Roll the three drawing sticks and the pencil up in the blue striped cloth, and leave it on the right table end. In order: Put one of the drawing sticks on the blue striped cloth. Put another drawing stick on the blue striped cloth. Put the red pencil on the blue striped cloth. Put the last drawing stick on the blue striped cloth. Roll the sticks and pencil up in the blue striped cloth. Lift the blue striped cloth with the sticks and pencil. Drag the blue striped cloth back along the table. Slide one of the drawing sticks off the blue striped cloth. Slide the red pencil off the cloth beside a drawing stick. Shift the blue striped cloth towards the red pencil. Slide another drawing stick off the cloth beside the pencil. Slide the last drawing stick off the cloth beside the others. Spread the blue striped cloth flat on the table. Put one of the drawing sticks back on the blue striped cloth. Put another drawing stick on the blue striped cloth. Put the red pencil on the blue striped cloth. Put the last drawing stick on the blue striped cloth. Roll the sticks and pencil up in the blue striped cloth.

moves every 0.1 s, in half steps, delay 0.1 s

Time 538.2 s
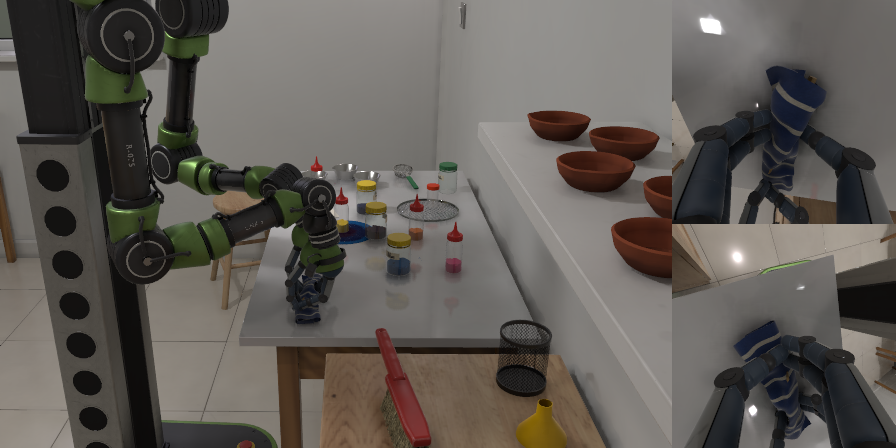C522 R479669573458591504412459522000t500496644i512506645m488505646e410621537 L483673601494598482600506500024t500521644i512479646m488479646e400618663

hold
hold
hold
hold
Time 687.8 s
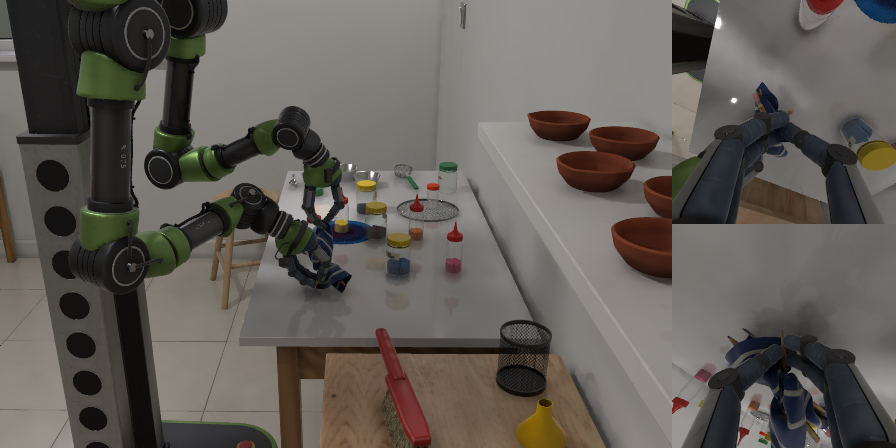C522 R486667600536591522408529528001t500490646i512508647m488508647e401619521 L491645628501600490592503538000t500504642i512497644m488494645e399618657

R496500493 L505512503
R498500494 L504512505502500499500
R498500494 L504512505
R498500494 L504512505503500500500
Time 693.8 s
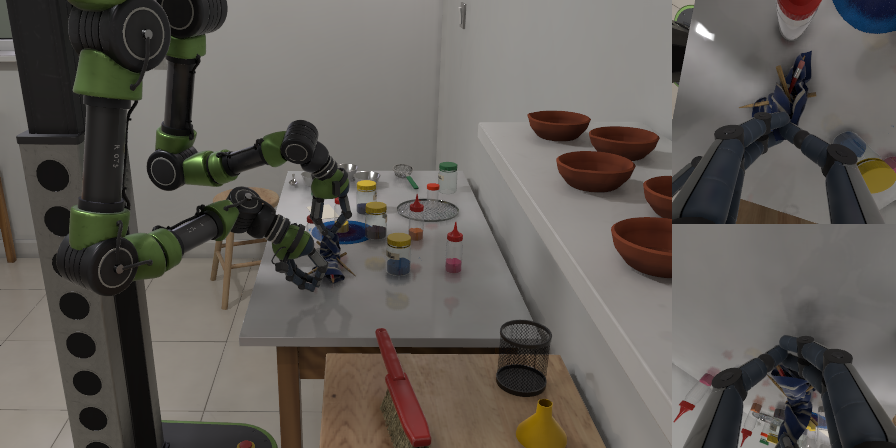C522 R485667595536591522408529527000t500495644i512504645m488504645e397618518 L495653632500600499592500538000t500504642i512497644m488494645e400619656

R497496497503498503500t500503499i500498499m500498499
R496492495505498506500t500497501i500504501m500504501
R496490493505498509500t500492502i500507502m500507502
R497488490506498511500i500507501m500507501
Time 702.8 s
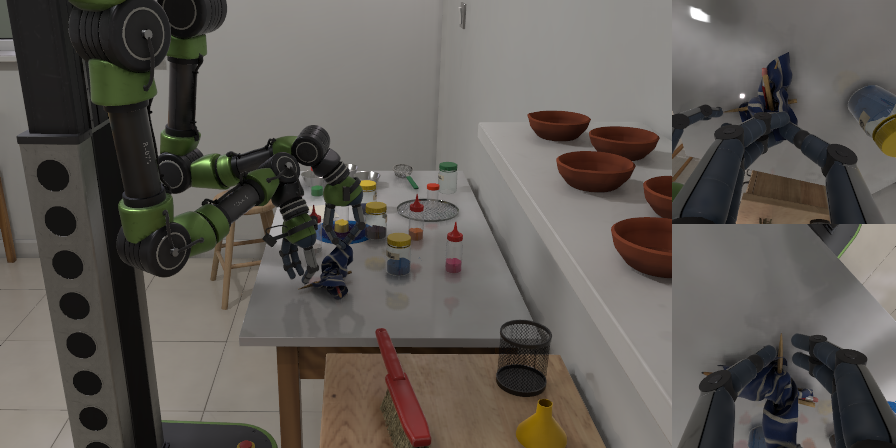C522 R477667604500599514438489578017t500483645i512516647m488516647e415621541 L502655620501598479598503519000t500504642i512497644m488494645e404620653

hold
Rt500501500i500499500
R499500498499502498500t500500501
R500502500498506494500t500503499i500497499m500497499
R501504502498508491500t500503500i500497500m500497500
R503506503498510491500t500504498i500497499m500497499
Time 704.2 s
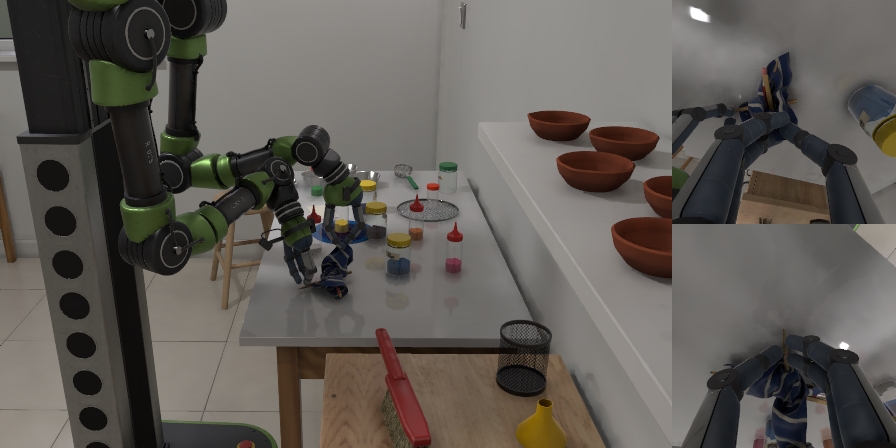C522 R480669605513599509449499586002t500490645i512509647m488509647e416621543 L502655620501598479598503519000t500504642i512497644m488494645e404620653

Rt500502499i500498499m500498499
Rt500508496i500493497m500493497
Rt500515492i500488494m500488494
Rt500520489i500483492m500483492
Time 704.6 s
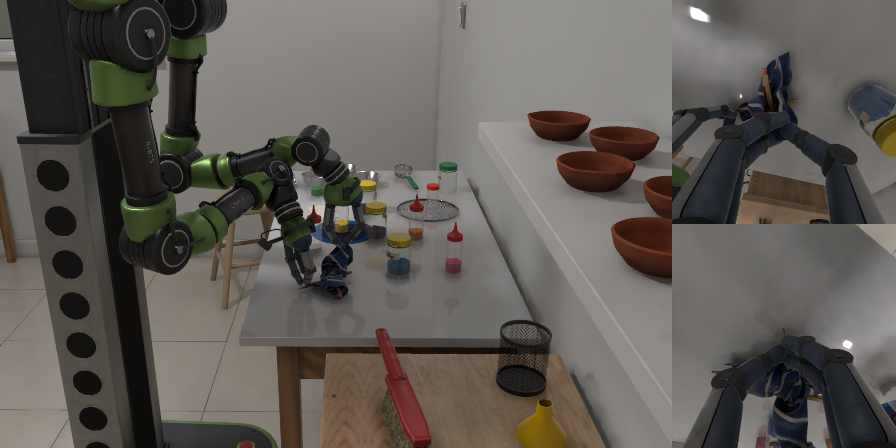C522 R480669605515599508450500587000t500494644i512505646m488505646e416621543 L502655620501598479598503519000t500504642i512497644m488494645e404620653

hold
hold
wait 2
R499500498500498503500t500512494i500490495m500490495
R499500498498498504500t500514492i500488494m500488494
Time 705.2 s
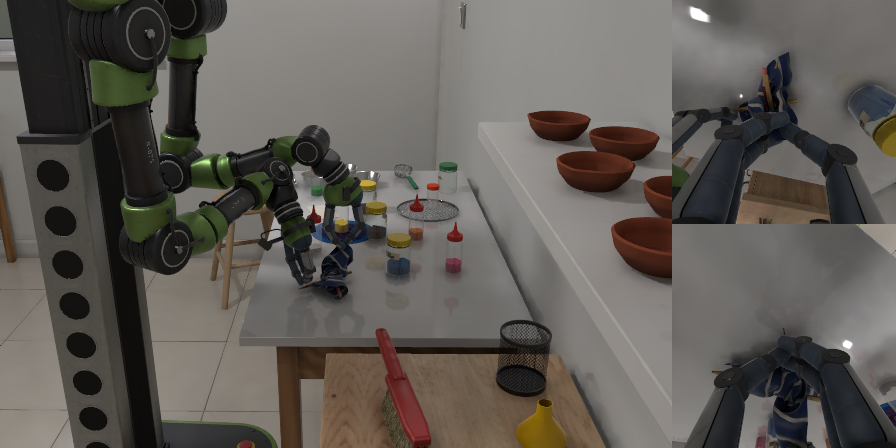C522 R480669605515599508450500587000t500498643i512502645m488502645e416621543 L502655620501598479598503519000t500504642i512497644m488494645e404620653

R500500500498498504500t500508495i500493496m500493496
Rt500498500i500502500m500502500
Rt500490502i500509501m500509501
Rt500490503
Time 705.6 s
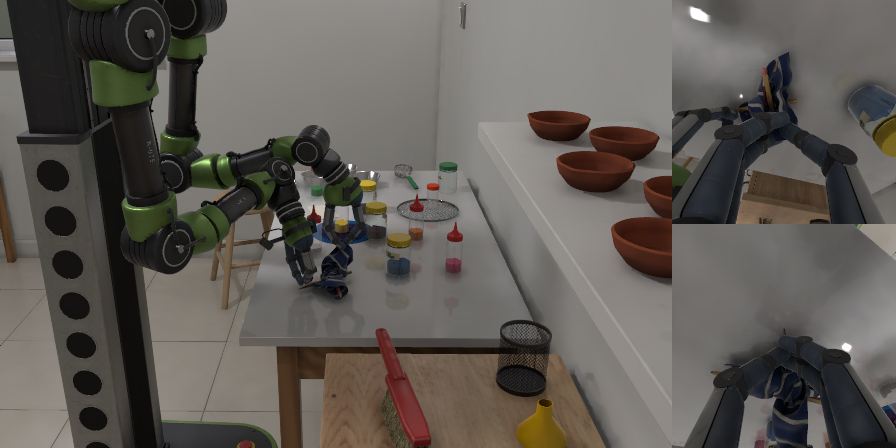C522 R480670605513599508449500586000t500497643i512503645m488503645e416621544 L502655620501598479598503519000t500504642i512497644m488494645e404620653

Ri500507501m500507501
hold
hold
Rt500496500i500504501m500504501
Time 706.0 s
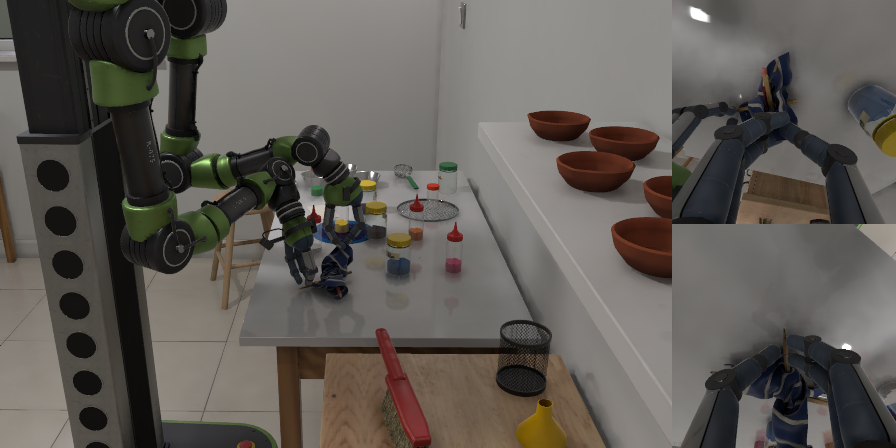C522 R480670605513599508449500586007t500487646i512511646m488511646e416621544 L502655620501598479598503519000t500504642i512497644m488494645e404620653

R497500500
R497502500i500503500m500503500
R497504500
R499506498
R499506498
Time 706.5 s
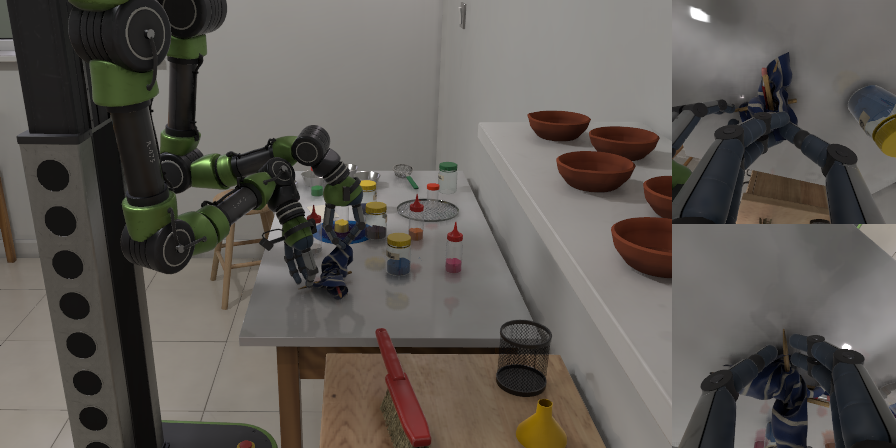C522 R480670605513599508449500586014t500484646i512514647m488514647e416621544 L502655620501598479598503519000t500504642i512497644m488494645e404620653

R499506498
R499504498
R499504498
R497504500
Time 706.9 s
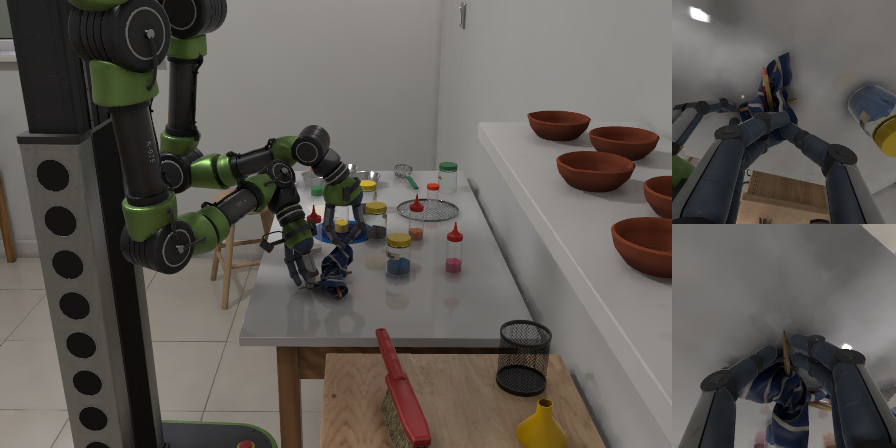C522 R480671605513599508449500586014t500484646i512515646m488515646e416621544 L502655620501598479598503519000t500504642i512497644m488494645e404620653

R498504501
R498504501
R500504500
R499506498
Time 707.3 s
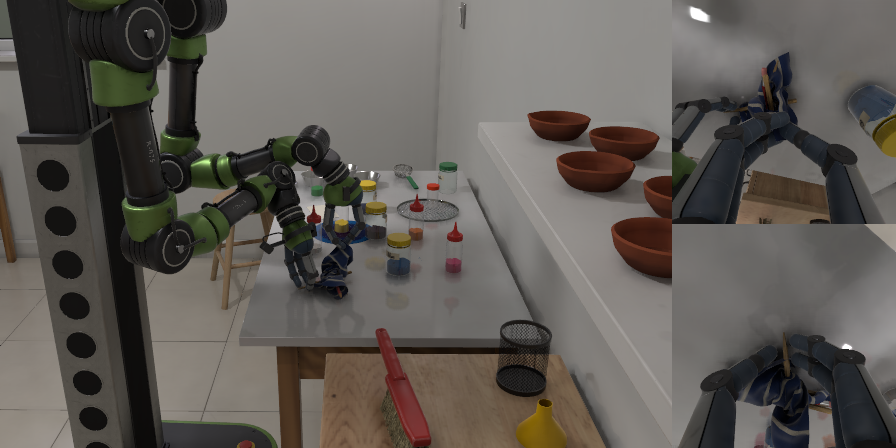C522 R480672605513599508449500586014t500484646i512515646m488515646e416621544 L502655620501598479598503519000t500504642i512497644m488494645e404620653

R499506498
R499506498
R499500498
R499498498i500501501
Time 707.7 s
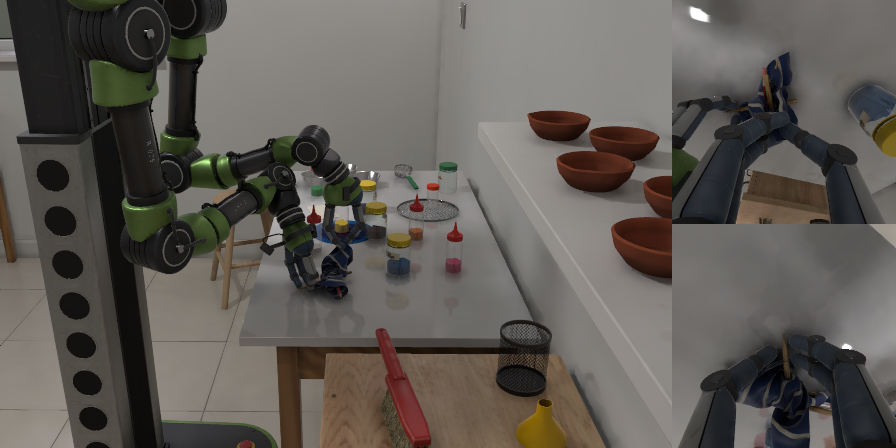C522 R480673605513599508449500586014t500484646i512514646m488515646e416621544 L502655620501598479598503519000t500504642i512497644m488494645e404620653

hold
Ri500501501
hold
Ri500501501
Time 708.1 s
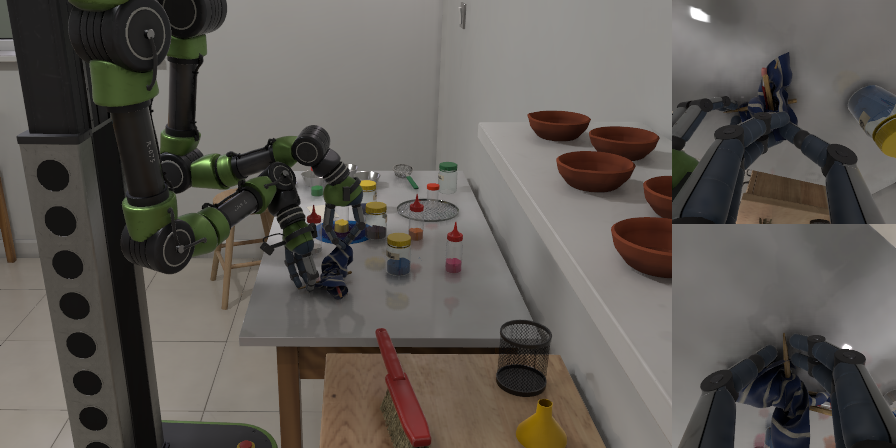C522 R480673605513599508449500586014t500484646i512515646m488515646e416621544 L502655620501598479598503519000t500504642i512497644m488494645e404620653

hold
hold
hold
hold
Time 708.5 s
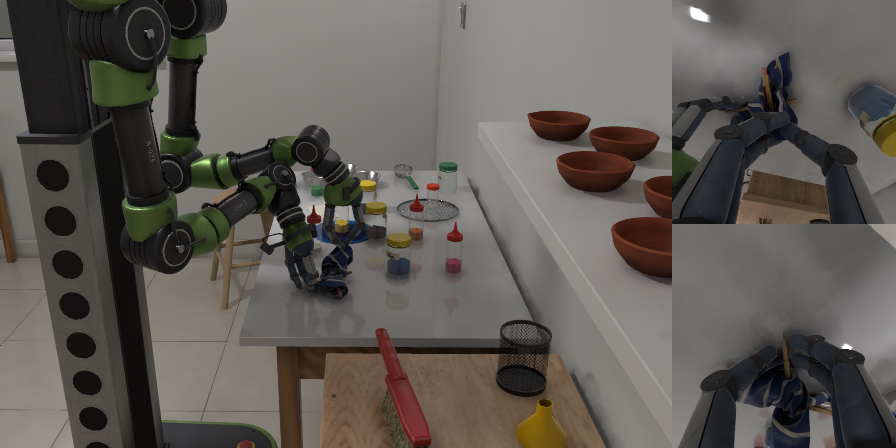C522 R480672605513599508449500586014t500484646i512515647m488515646e416621544 L502655620501598479598503519000t500504642i512497644m488494645e404620653

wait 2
R499500498498498501500
hold
R497500497497498503500i500502501
R497500497498496504500
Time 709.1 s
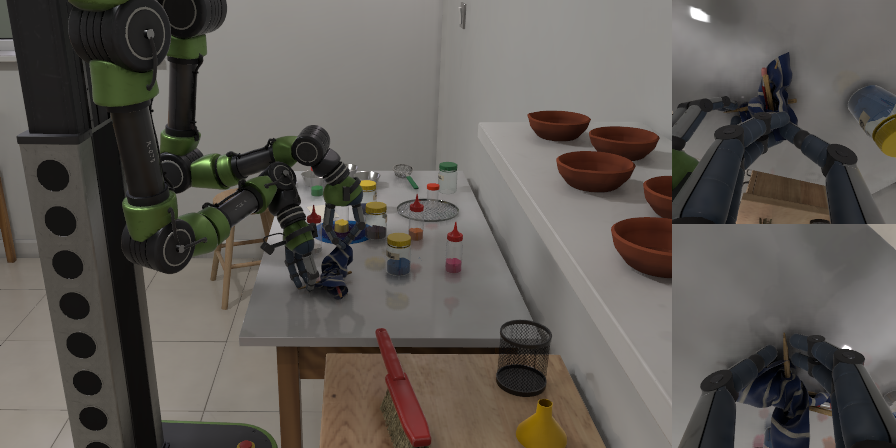C522 R480672605512599507448500586014t500484646i512515647m488515646e416621544 L502655620501598479598503519000t500504642i512497644m488494645e404620653

R499500496498496504500
R500500497498496504500i500501500
R500500497498494504500
R500500497497494505500
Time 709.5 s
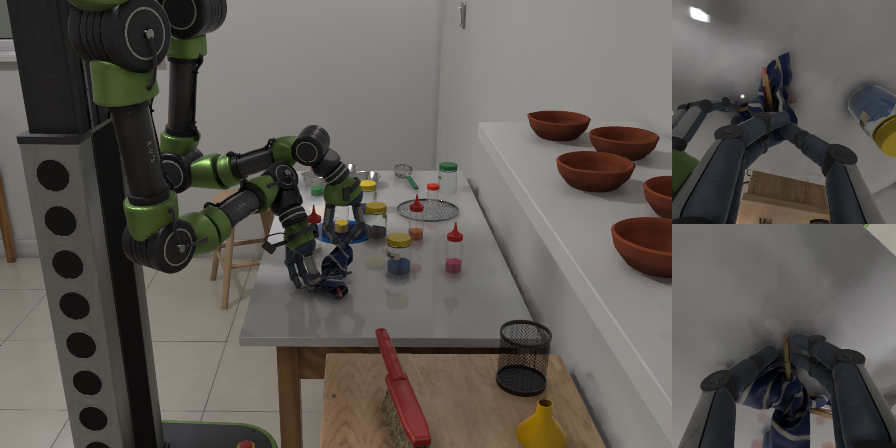C522 R480673604509599506446500584015t500484646i512516647m488515646e417621544 L502655620501598479598503519000t500504642i512497644m488494645e404620653

R502500496497492505500
R502500496497492505500
R502500496497492505500i500499500
R502500496495492507500
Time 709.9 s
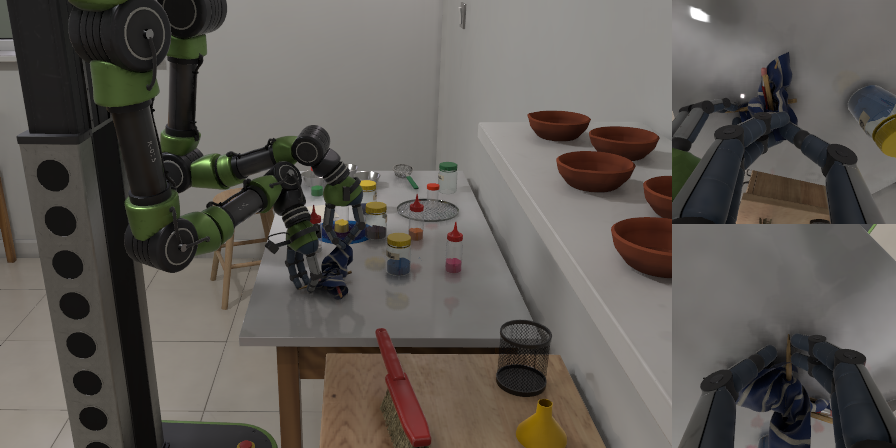C522 R480673604505600504442499582015t500484646i512516647m488515646e418621545 L502655620501598479598503519000t500504642i512497644m488494645e404620653

R502498496495492507500i500499499
R503498495497492505500
R503498495497490505500
R505500496498490504500
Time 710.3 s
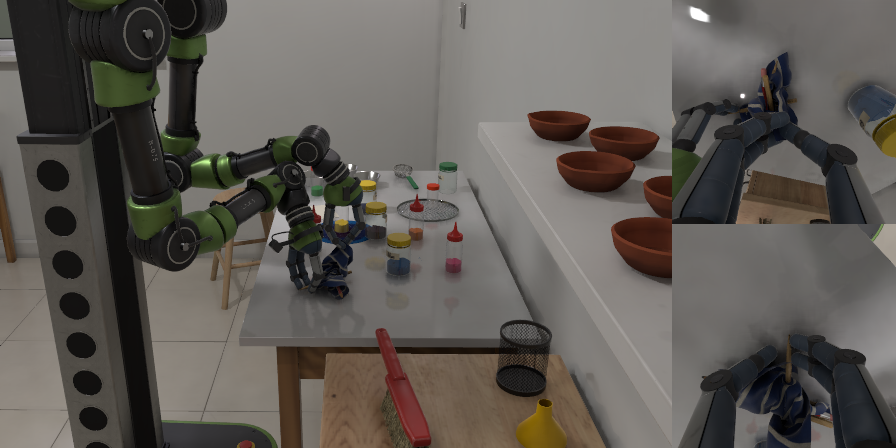C522 R481673603501600502439499579014t500484646i512515646m488515646e418621546 L502655620501598479598503519000t500504642i512497644m488494645e404620653

R505500496498488501500
R503500495500488500500
R502500493499488498500
R504500492499488498500
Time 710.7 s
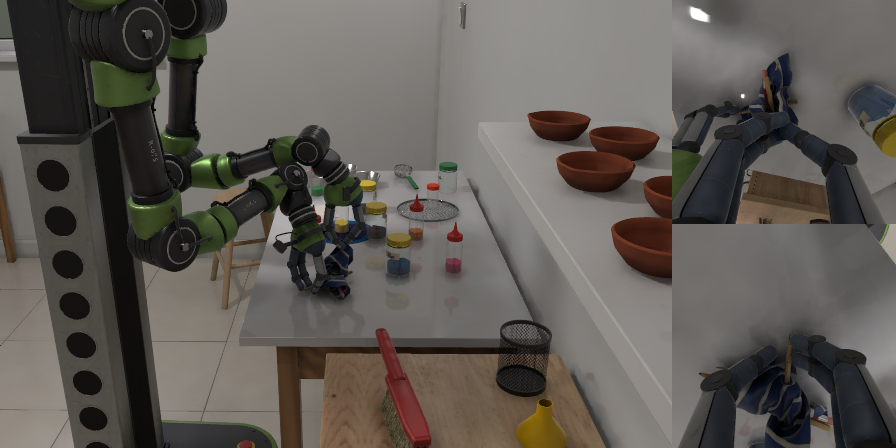C522 R482673602500600501433499574014t500484646i512515646m488515646e419621546 L502655620501598479598503519000t500504642i512497644m488494645e404620653

R504500492499488498500
R505498493499488498500
R504498492498488501500
R505500493500488500500
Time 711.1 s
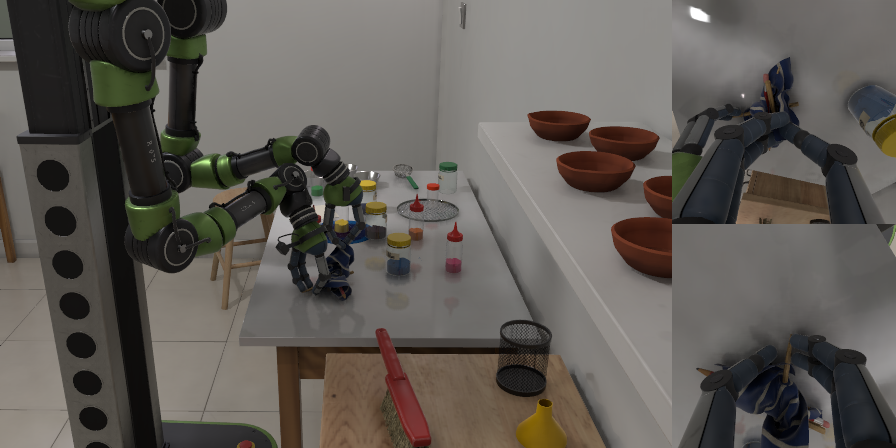C522 R483673601500600500428500569014t500484646i512515646m488515646e418621545 L502655620501598479598503519000t500504642i512497644m488494645e404620653

R503500495500488500500
R503500495499488498500
R503498495500488500500
R503498495500488500500
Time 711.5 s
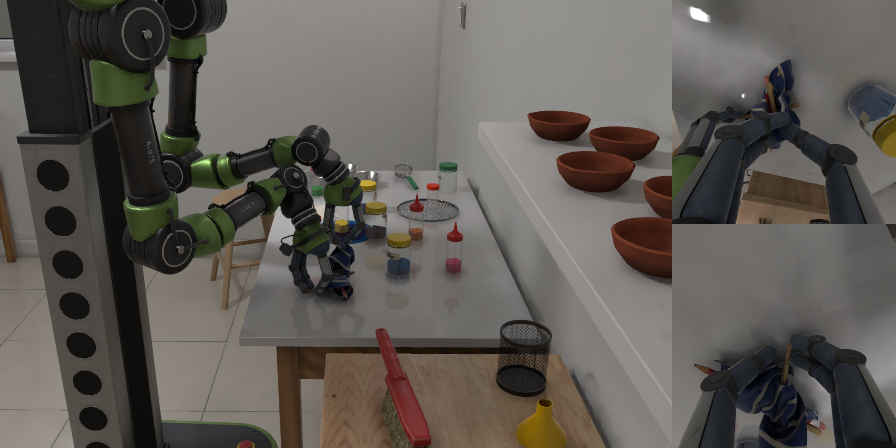C522 R484673600500600500423500564014t500484646i512515646m488515646e417621544 L502655620501598479598503519000t500504642i512497644m488494645e404620653

R503498495500488500500
R503498495500488500500
R503498495500488500500
R503498495500490500500
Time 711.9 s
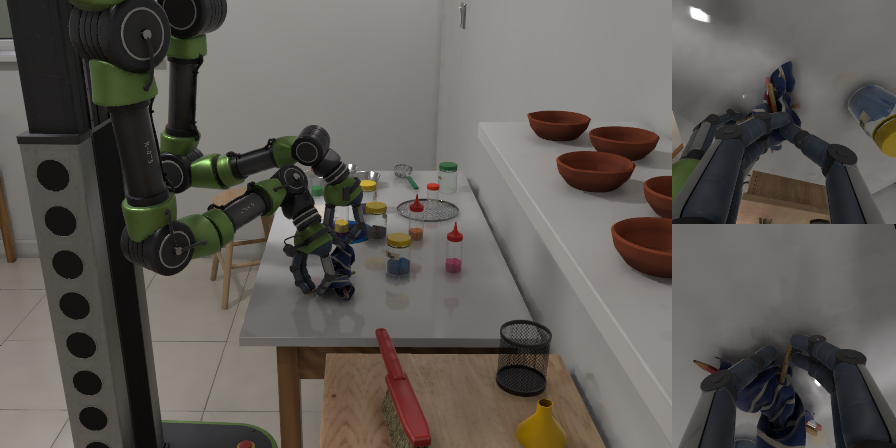C522 R485673599500600500418500558014t500484646i512515646m488515646e416621543 L502655620501598479598503519000t500504642i512497644m488494645e404620653

R503500495500490500500
R505500496502492499500
R503500497502492499500
R502498499500494500500
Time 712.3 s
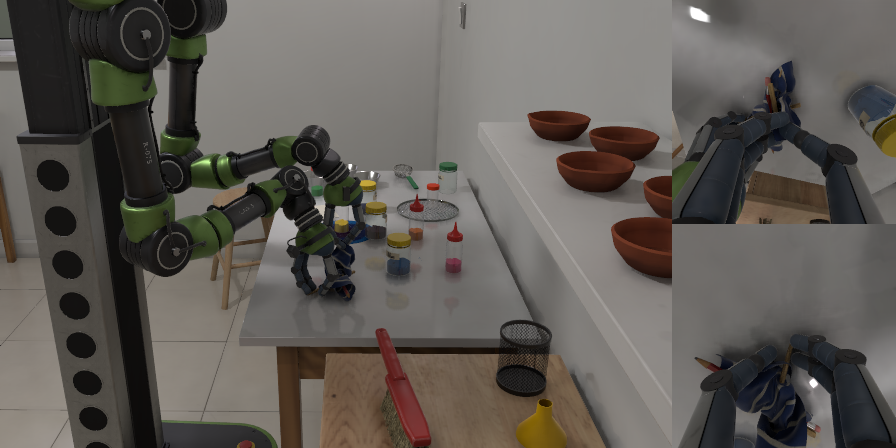C522 R486673598500600500415500553014t500484646i512515646m488515646e416621542 L502655620501598479598503519000t500504642i512497644m488494645e404620653

R500498497500494500500
R500498497
R500500497500496500500
hold
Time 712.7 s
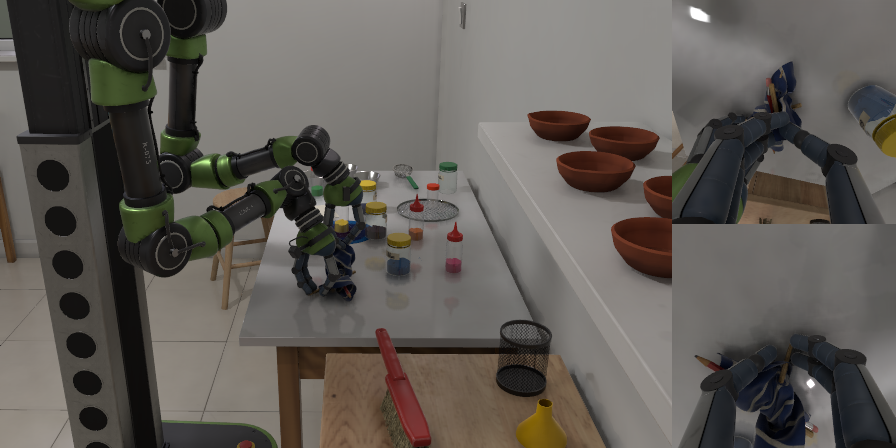C522 R486673598499600500414500550014t500484646i512515646m488515646e416621542 L502655620501598479598503519000t500504642i512497644m488494645e404620653

hold
hold
hold
hold
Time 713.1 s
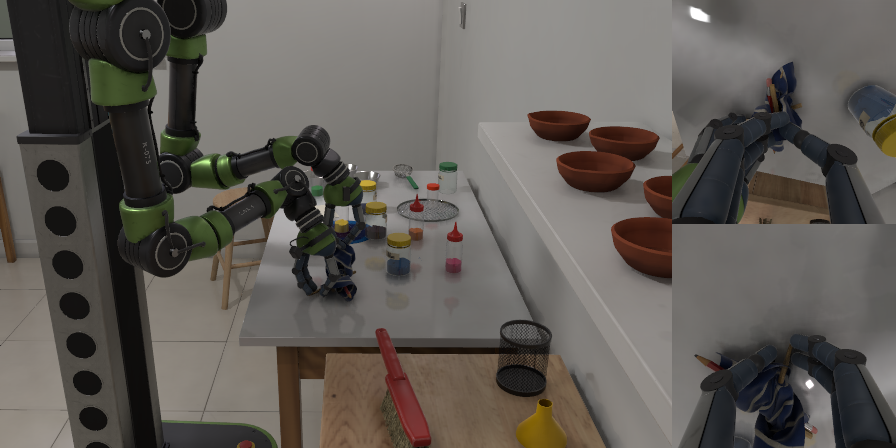C522 R487673598499600500413500549014t500484646i512515646m488515646e415621541 L502655620501598479598503519000t500504642i512497644m488494645e404620653

hold
hold
hold
hold
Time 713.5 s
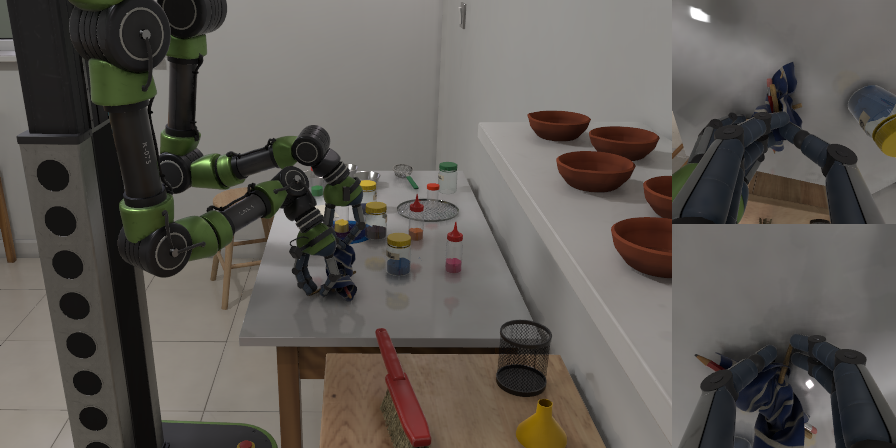C522 R487673598499600500413500550014t500484646i512515646m488515646e415621541 L502655620501598479598503519000t500504642i512497644m488494645e404620653

R497500500500504497500
R498500501500510497500
R497500503500518500500
R498498504500526500500
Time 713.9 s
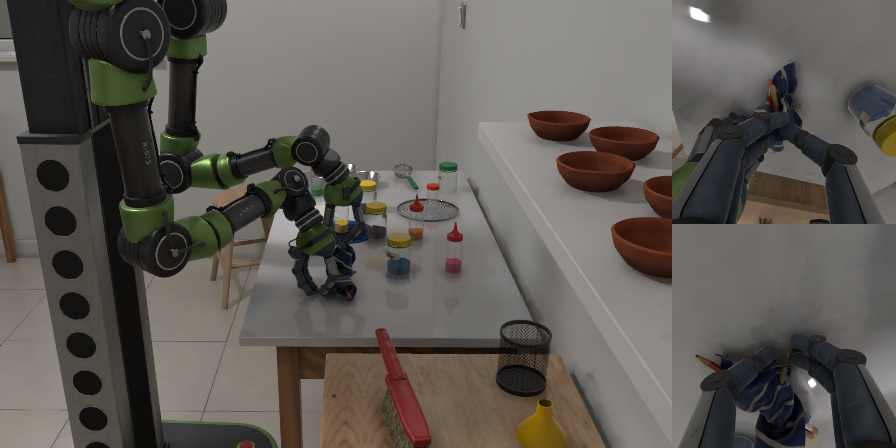C522 R487673598500600500415500552014t500484646i512515646m488515646e415621542 L502655620501598479598503519000t500504642i512497644m488494645e404620653

R497498505500530500500
R497500505500530500500
R498500504500524500500
R498500501500518500500
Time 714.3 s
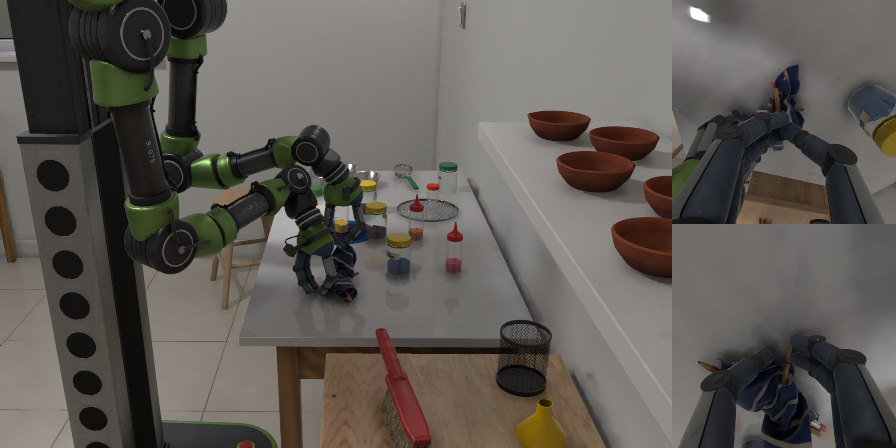C522 R486673599500600500425500566014t500484646i512515646m488515646e418621544 L502655620501598479598503519000t500504642i512497644m488494645e404620653

R497498500
R497498500500506500500
hold
hold
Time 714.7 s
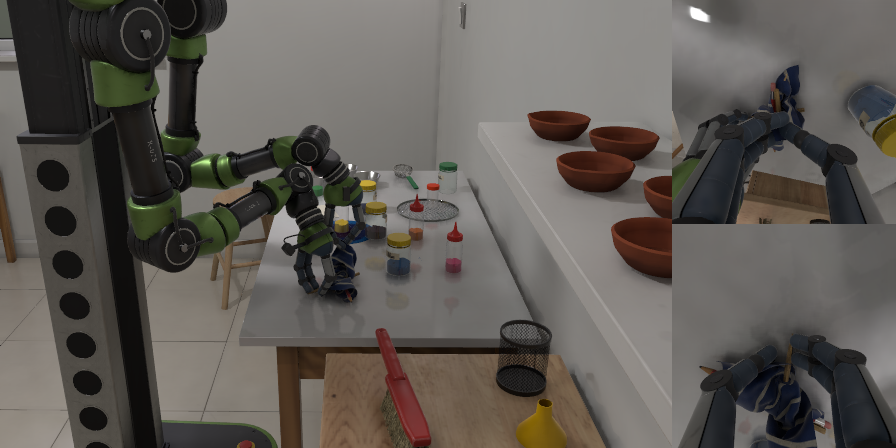C522 R486673599500600500430500571014t500484646i512515646m488515646e419621545 L502655620501598479598503519000t500504642i512497644m488494645e404620653

hold
hold
hold
hold
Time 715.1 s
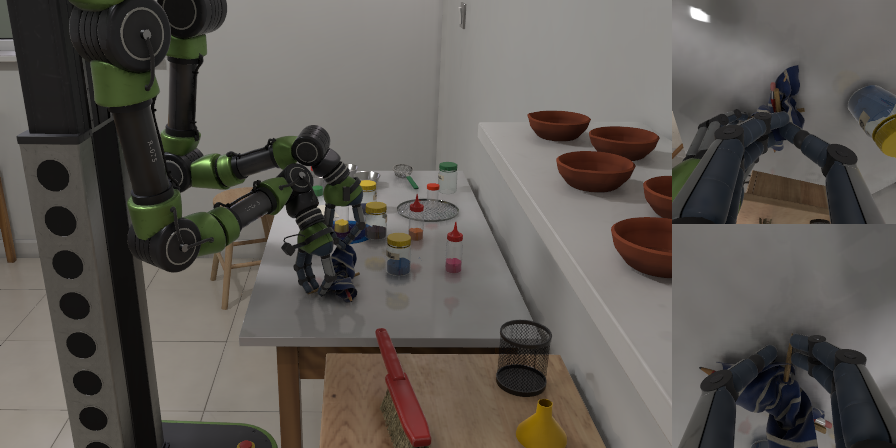C522 R486673599500600500430500571014t500484646i512515646m488515646e419621546 L502655620501598479598503519000t500504642i512497644m488494645e404620653

R499500498
R497502500
R497504500
R498504501
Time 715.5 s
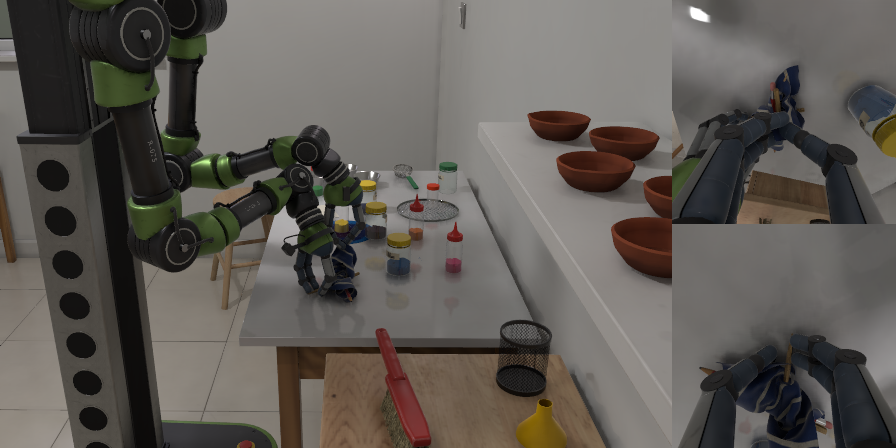C522 R486673599500600500430500571014t500484646i512515646m488515646e419621546 L502655620501598479598503519000t500504642i512497644m488494645e404620653

R500506500
R499498498
R497498500
hold
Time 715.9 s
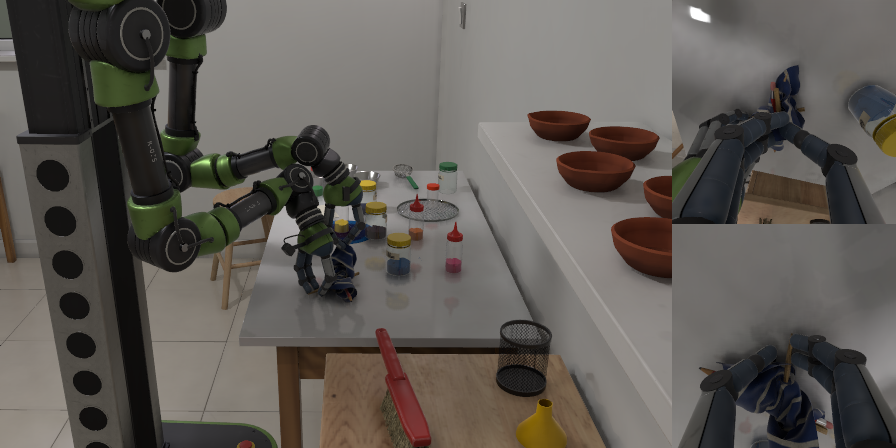C522 R486673599500600500430500571014t500484645i512515646m488515646e419621546 L502655620501598479598503519000t500504642i512497644m488494645e404620653

hold
hold
hold
hold
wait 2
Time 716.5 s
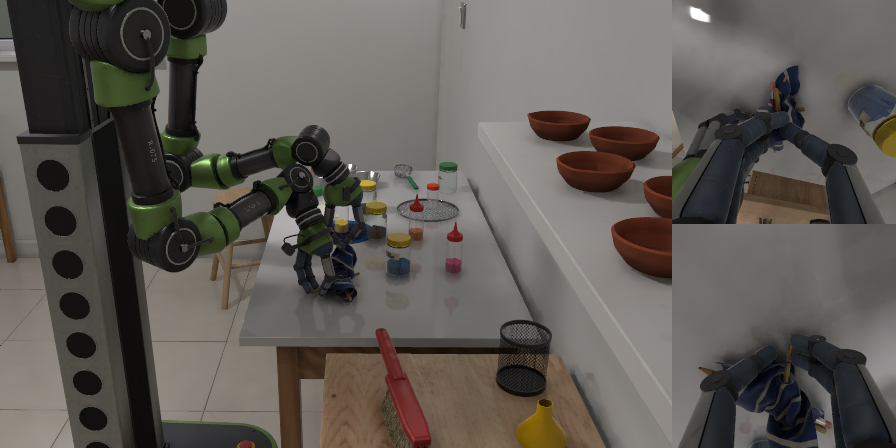C522 R486673600500600500430500571015t500484646i512515646m488515646e419621546 L502655620501598479598503519000t500504642i512497644m488494645e404620653

Rt500505500i500496500m500496500
hold
Rt500505500m500496500
Rt500505500i500496500m500495500
Rt500505500i500496500m500495500
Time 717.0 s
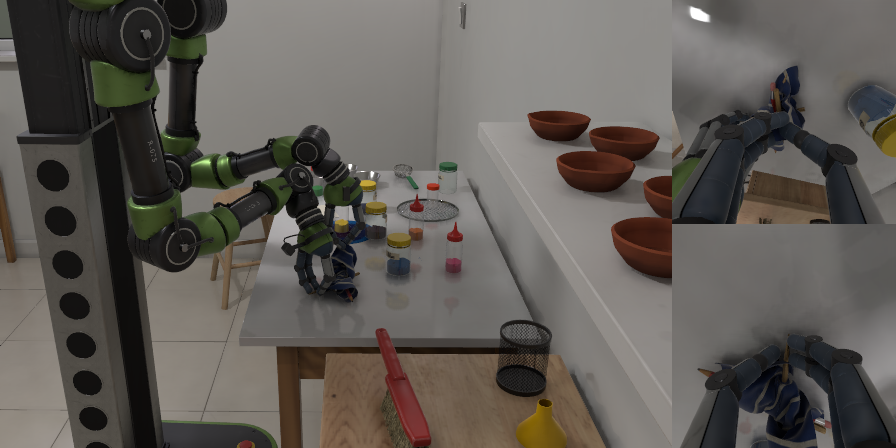C522 R486673600500600500430500571007t500488646i512512646m488512646e419621546 L502655620501598479598503519000t500504642i512497644m488494645e404620653

R500500500t500505500i500496500m500495500
R500502500t500505500i500496500m500495500
R499506498t500505500i500496500m500498500
R499508498t500501500i500500501
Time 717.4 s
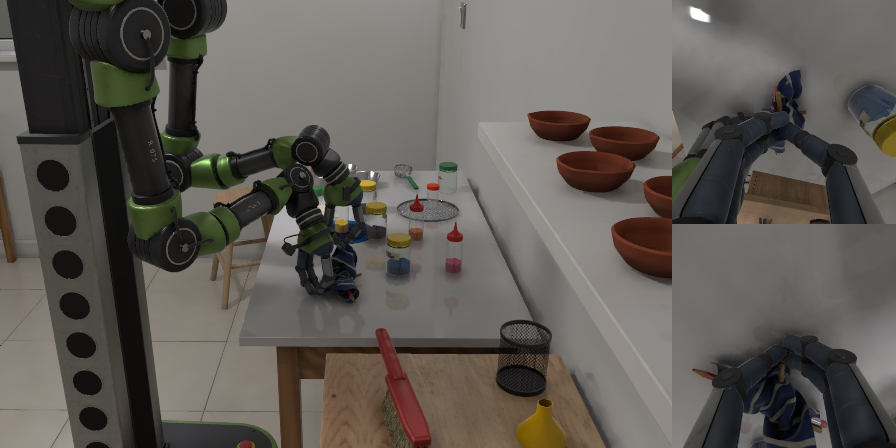C522 R486673600500600500430500571000t500493646i512508646m488507647e419621546 L502655620501598479598503519000t500504642i512497644m488494645e404620653

Rt500503498i500498499m500497498
R497508500t500505497i500496498m500494497
R497506500m500495498
Rt500505498
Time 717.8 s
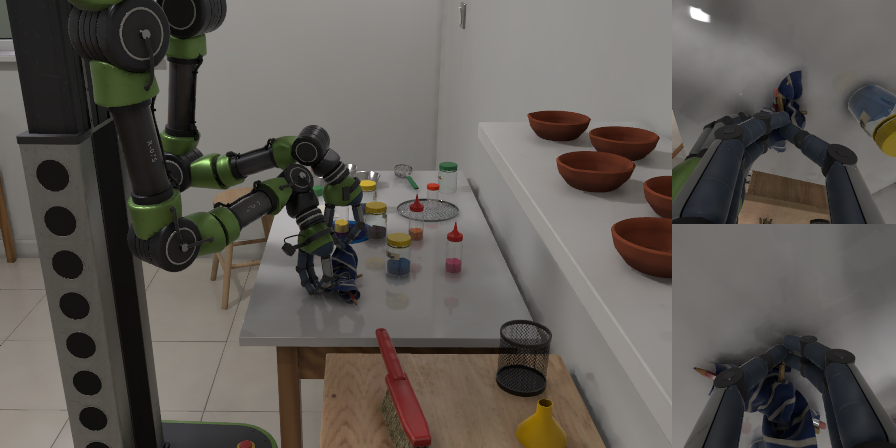C522 R486673600500600500430500571000t500495645i512507646m488506646e419621546 L502655620501598479598503519000t500504642i512497644m488494645e404620653

Rt500505498i500496498m500495498
Rt500506497i500495498m500494498
R499506498
Rt500507497i500494498m500493498
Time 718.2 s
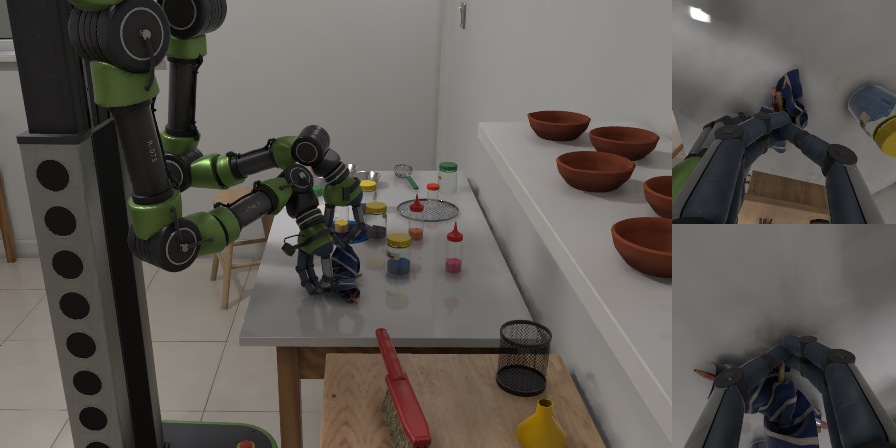C522 R486673600500600500430500571000t500496644i512507646m488506646e419621546 L502655620501598479598503519000t500504642i512497644m488494645e404620653

hold
hold
hold
hold
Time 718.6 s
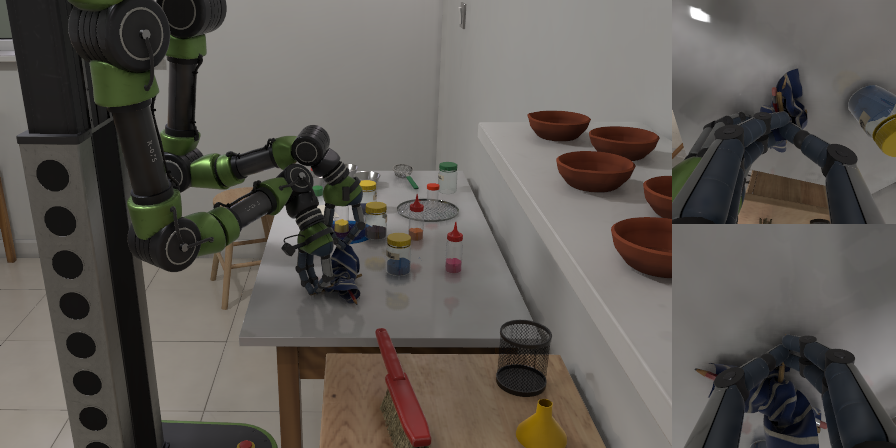C522 R486673600500600500430500571000t500497644i512507646m488506647e419621546 L502655620501598479598503519000t500504642i512497644m488494645e404620653

hold
hold
hold
hold
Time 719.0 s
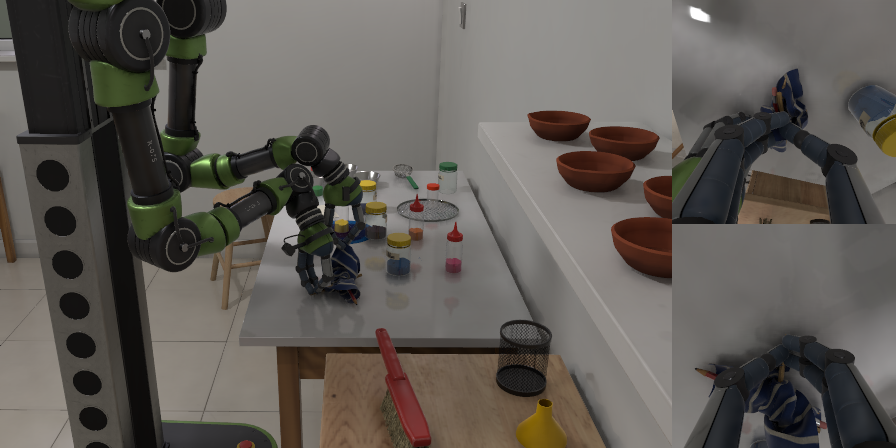C522 R486673600500600500430500571000t500497644i512507646m488506647e419621546 L502655620501598479598503519000t500504642i512497644m488494645e404620653

hold
hold
hold
hold
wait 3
